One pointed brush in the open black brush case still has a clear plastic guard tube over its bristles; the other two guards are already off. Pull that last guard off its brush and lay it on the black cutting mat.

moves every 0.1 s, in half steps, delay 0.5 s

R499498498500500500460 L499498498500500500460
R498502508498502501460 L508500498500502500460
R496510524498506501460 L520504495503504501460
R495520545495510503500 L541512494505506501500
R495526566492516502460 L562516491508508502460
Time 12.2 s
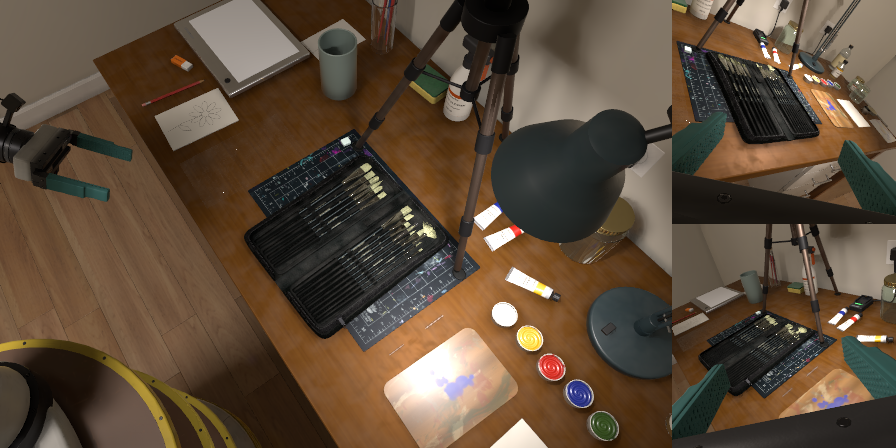C562 R532666252500533594600501500110e471581191 L397682371593534487500465406110e340582338

R495532580490520503464 L579518488508510502460
R491536587489522504500 L585520486508512502460
R492538591489522504500 L588522487511514503468
R494538590489522504500 L588522487511512503500
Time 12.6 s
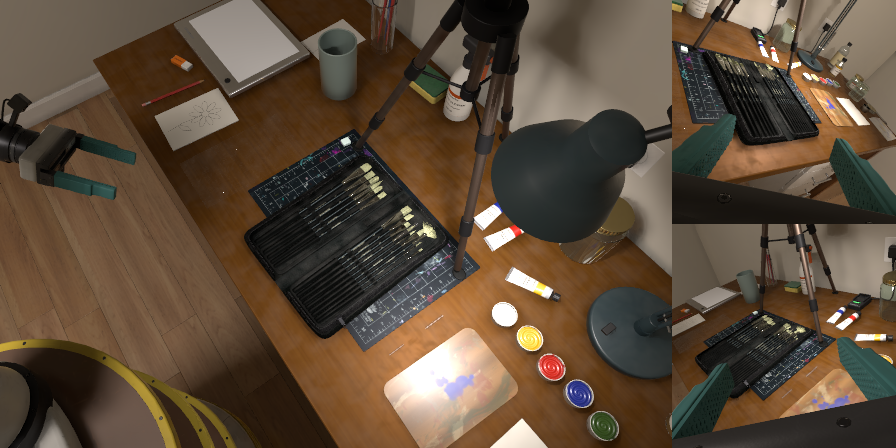C562 R532669257504535594600502495080e470580194 L402683371592535485497467406071e341582339

R493538588487524505500 L590522486511512503500
R491538590487524505500 L590522486509512504500
R491538590489522504500 L588520487511512503500
R493538588489522504500 L588520487511512503500
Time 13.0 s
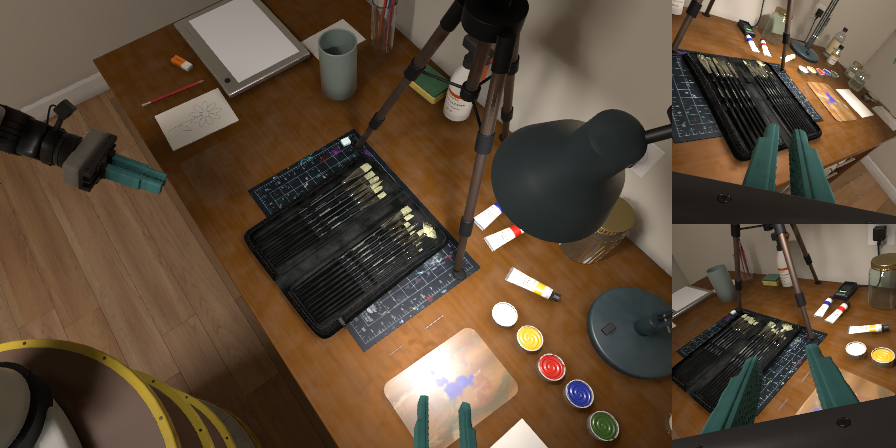C562 R531677277516542589598504480044e469578202 L420688368590538479489473404000e349585343

R493538588489524504500 L588522484511512503500
R491536590489524504500 L590522486511512503500
R493536588489522504500 L588522487509512504500
R493536588489522504500 L588522487509512504500
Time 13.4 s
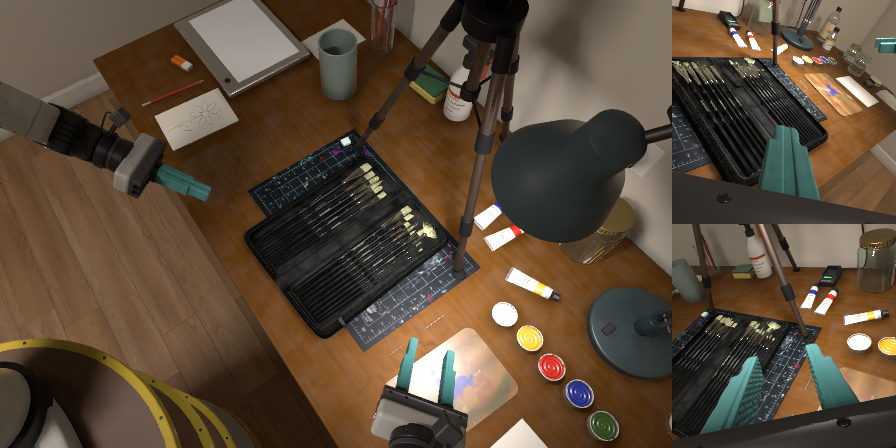C562 R530684294527549583594506465044e469578210 L438693366587541474481479404000e356587346

R493536588489524504500e449522640 L590522486511512503500
R493536588489524504500e426528656 L588522487511512503500
R494534590489524502500e412538653 L586522488511512503500
R495532589489524502500e407552644 L588522487511512503500
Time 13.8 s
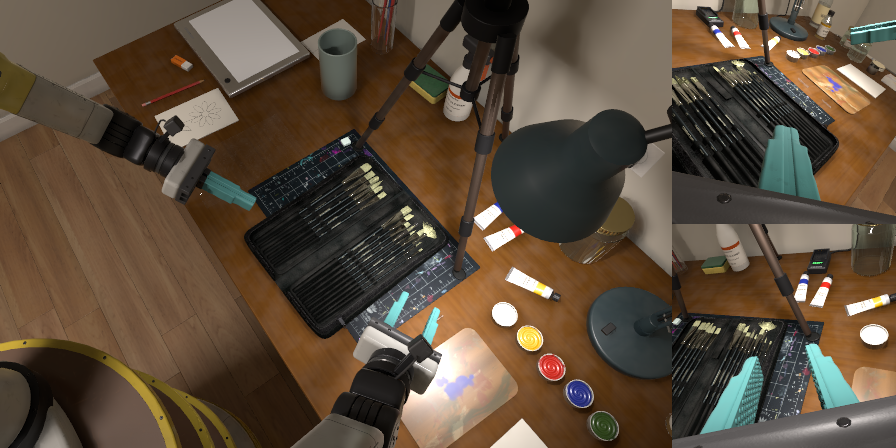C562 R528694317539558571585506448044e469581232 L460699363583545468471487405000e370593351

R495532589489524502500e409564632 L587524485511512503500
R497534588489524502500e421576613 L583530483511512503500
R503538580490522503500e447582590 L573536482508510502500
R512542570492518502500 L564540482505506501500
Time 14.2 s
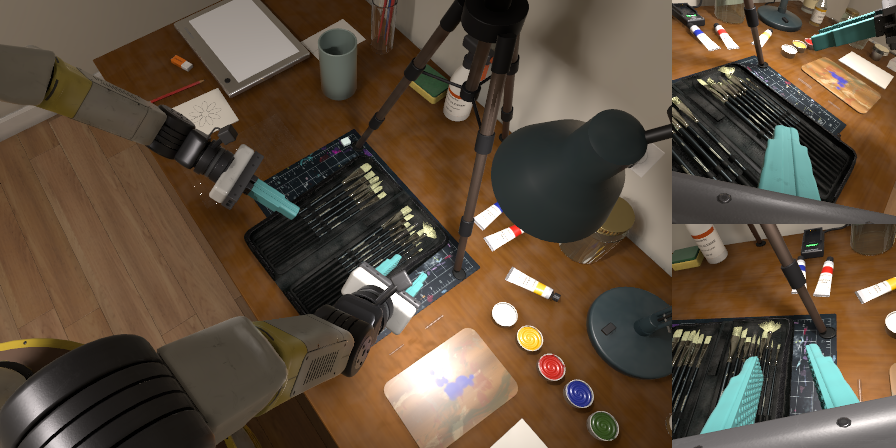C562 R526703336547566559575505434044e456587262 L480704360579549463461493408000e384600352

R523544558496512500500 L556544480504502500500
R529548548 L548548478
R531542535 L536544483
R524532525501500497500 L525532487
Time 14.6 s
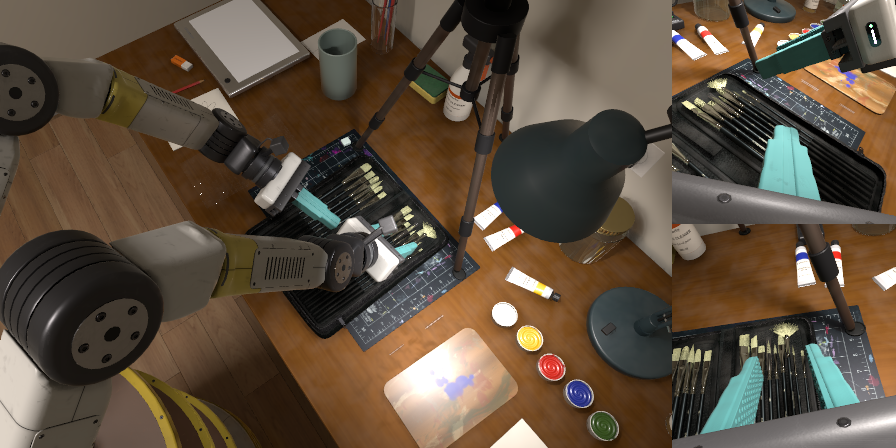C562 R525711353552571546565502424044e442597281 L496710357575553460453498412000e395606352

R516518511 L513518490
Re520516498 L504506495
hold
hold
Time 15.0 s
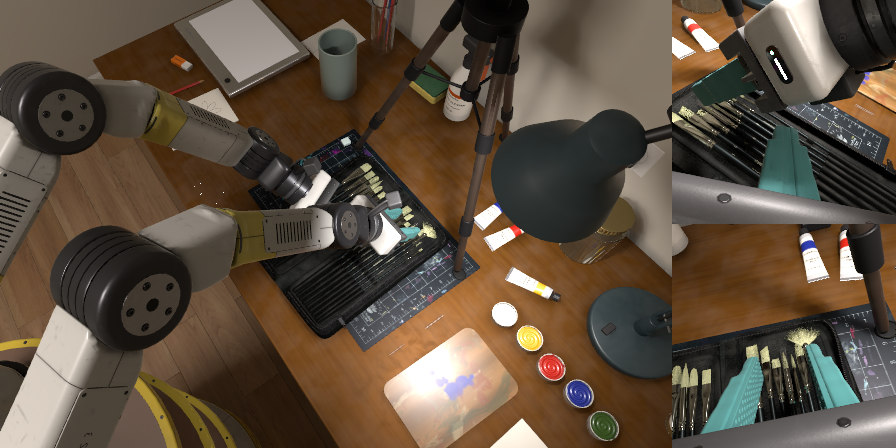C562 R531722366555574540559500419044e444616292 L509721353574554459452500412000e407618353

R497498499
hold
hold
hold
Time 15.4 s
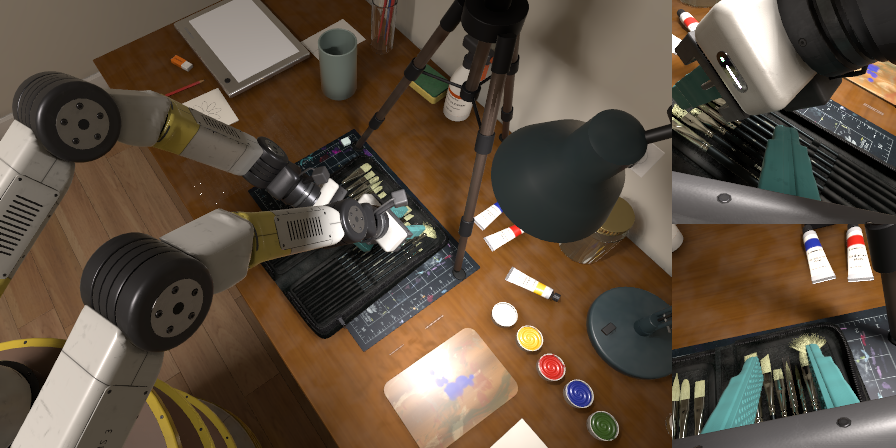C562 R534725368555573540559500419044e446620292 L510724352574554460452500412000e408621353

R500496496 L499496494
hold
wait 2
R504508502500500500470 L502508496
R507518508 L504520495
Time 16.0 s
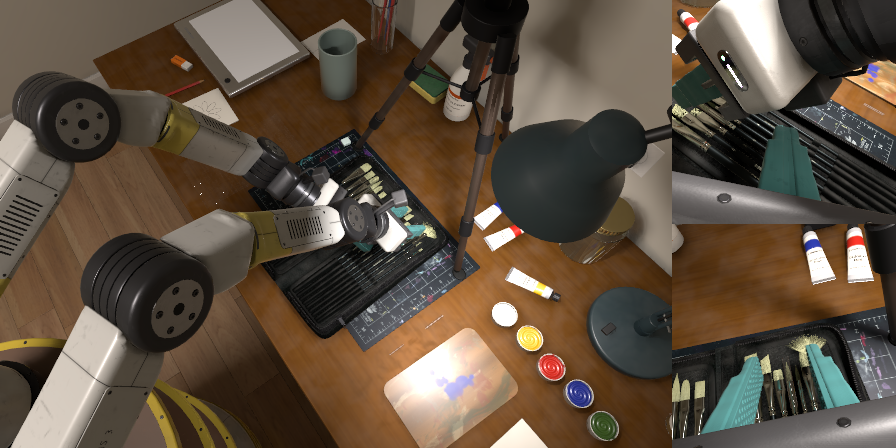C562 R533725368555573540559500419044e446620292 L510724352574554460452500412000e408620353

R511524510 L506528494
R512524509 L505528492
R510518505 L503522493
R505514504e526522493 L502516496
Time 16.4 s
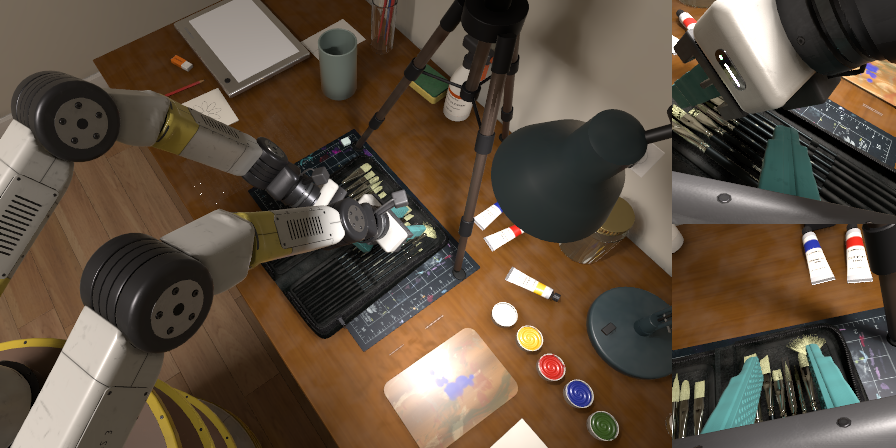C562 R534725369555573540559500419044e447621292 L510725352574554460452500412000e408621353

R505510501e525520492 L501512497
R507510500e520520495 L500512496
Re512516497 L496510498
hold
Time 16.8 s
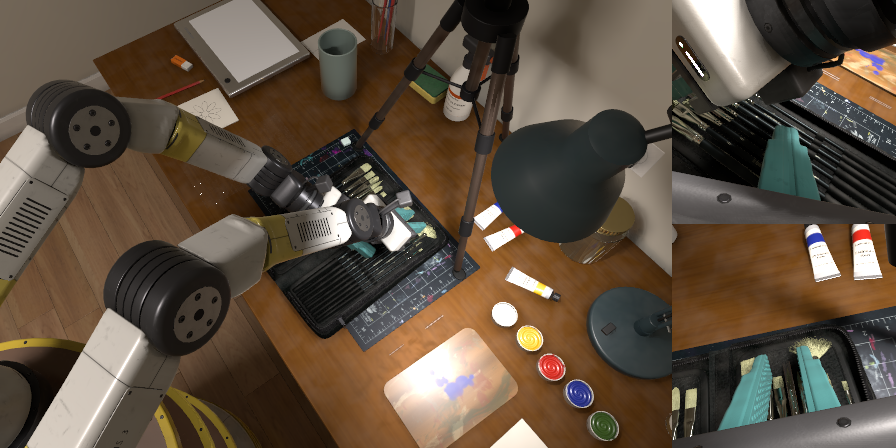C562 R536730371555573540559499419016e449626293 L512730351574554459452500412000e409625354

R499500498 L497510499
hold
hold
hold
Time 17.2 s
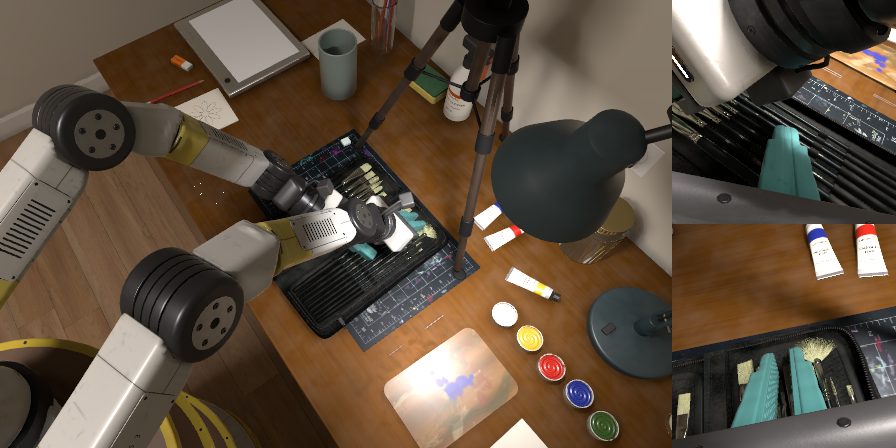C562 R537733372555573540559500419014e453629292 L512732351574553459452500412000e410628354

hold
hold
L496514498
R499500498501498502486 L496516498
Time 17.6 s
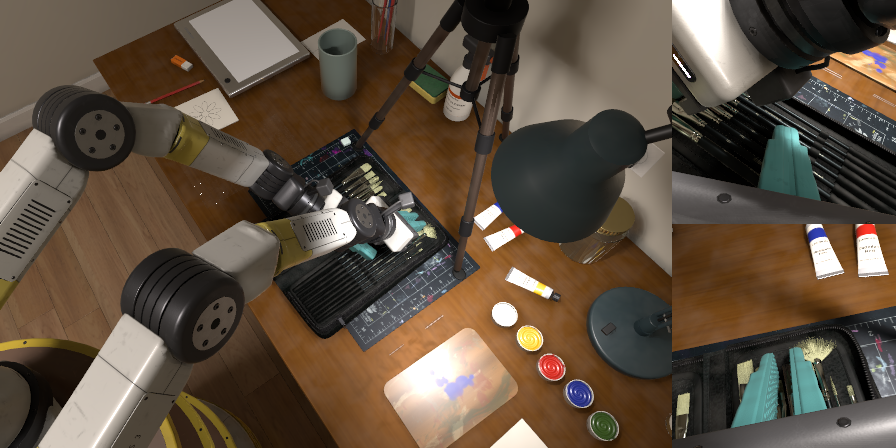C562 R537733372555573540559499419014e453629292 L512732351574553459452500412000e410628354

hold
hold
L495516499
hold
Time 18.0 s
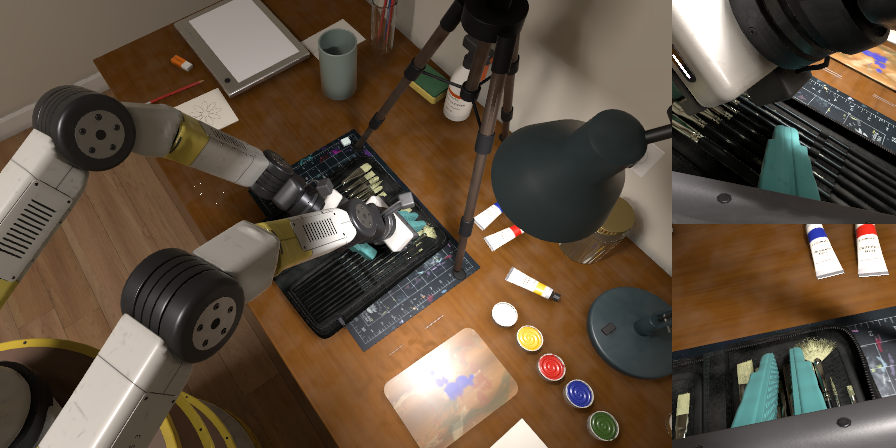C562 R537733372555573540559499419014e453630292 L512732351574553459452500412000e410628354

hold
hold
R501496497
R502494499
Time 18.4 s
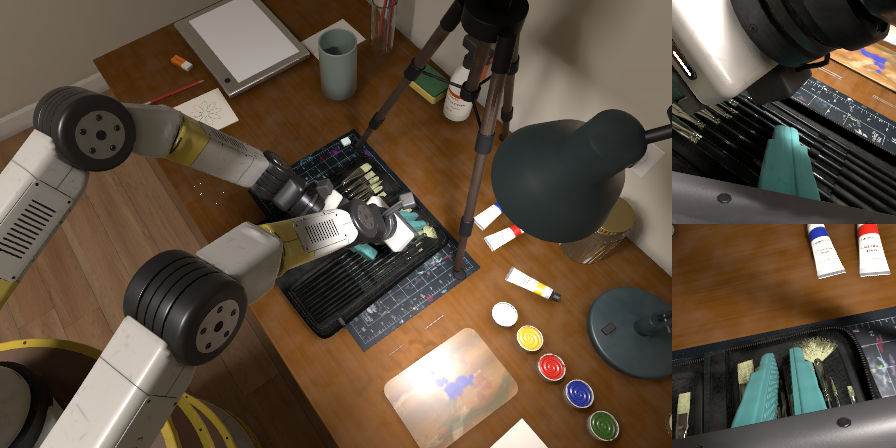C562 R538733372555573540559500420007e454629291 L513732351575552459452500412000e410629355

hold
R502492499
R503492501
hold
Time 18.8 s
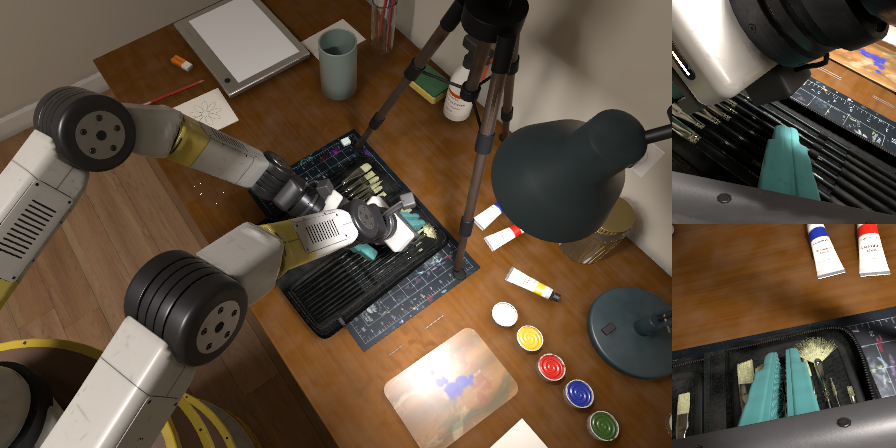C562 R538733372555573540559500420007e454629291 L513732351575552459452500412000e410629355

hold
R505494501
hold
hold
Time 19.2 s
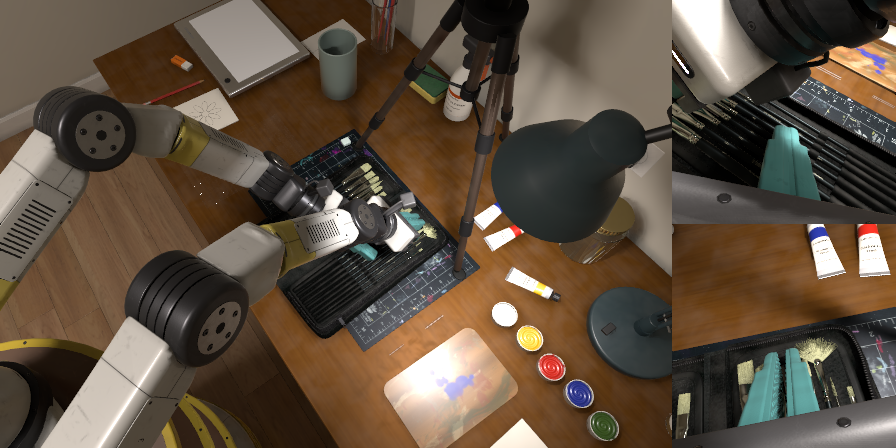C562 R538733372554574540559500420007e455629291 L513732351575552459452500412000e410629355

hold
R503492501
hold
R502494499
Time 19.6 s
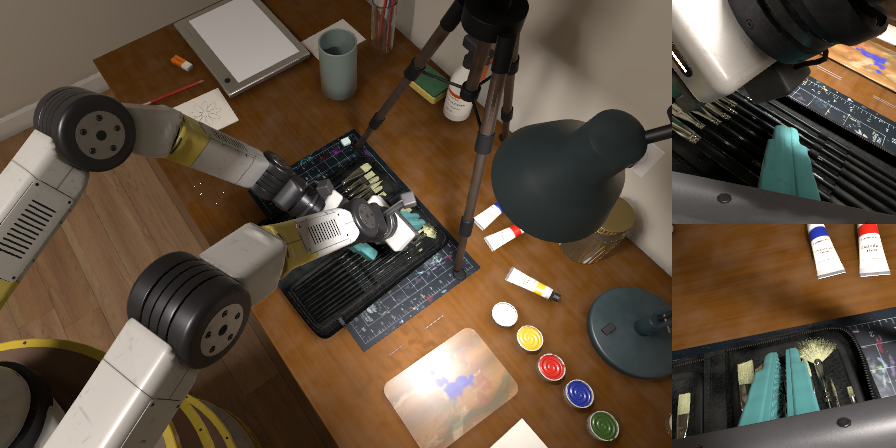C562 R538733372554574540559500419007e455629290 L513732351575552459452500412000e410629355

R502494499
hold
R501494497
hold
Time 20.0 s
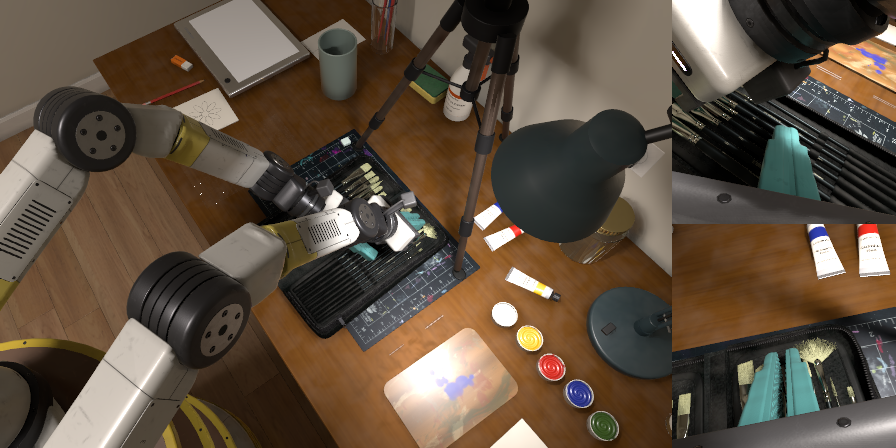C562 R538733372554574540559500419007e455629290 L513732351575552459452500412000e410629355

hold
R502494499
hold
hold
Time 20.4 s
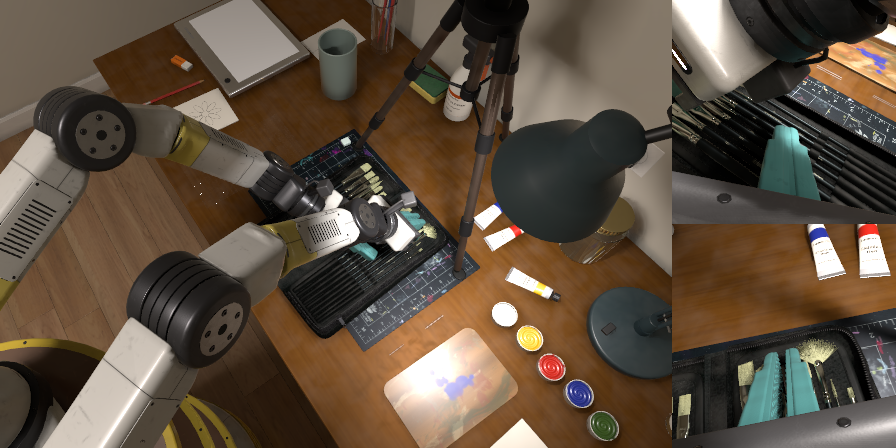C562 R538733372554574540559500420007e455629291 L513732351575552459452500412000e410629355

hold
hold
hold
R507496508
